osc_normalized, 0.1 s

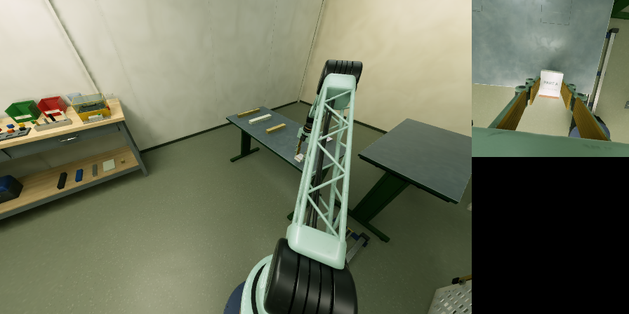R 528 -821 75, 0 -1 -100, -100 6 -1, 56. Base. Camera 49 159 877, 62 -45 -64, -58 -81 0

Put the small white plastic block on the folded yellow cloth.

[0.036, 0.042, 0.139, -0.005, 0.003, 0.024, 0.47, 0.000, 0.000, 0.000]
